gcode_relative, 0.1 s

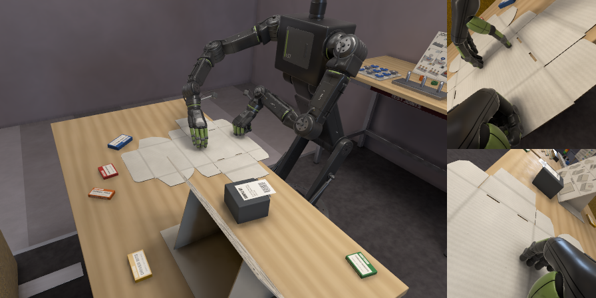R 512 -80 16, 2 1 -100, 18 98 2, 82, tips 16 -3 124, 21 94 125, 5 94 125, -12 95 122, -28 96 106. L 306 -76 -15, -6 0 -100, -100 0 6, 7, tips 16 -15 107, 20 -31 83, 6 -44 74, -10 -40 67, -21 -39 60. Base. Camera 1045 998 729, -44 -72 -53, -87 50 3

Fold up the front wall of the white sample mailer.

T1 G91 G1 X-0.7 Y0.3 Z0.5 A0.0 B0.0 C0.0 S67.5
T1 M100 (middle) -1.0 0.4 0.0
T2 G91 G1 X7.2 Y0.2 Z-1.2 A0.0 B0.0 C0.0 S7.1
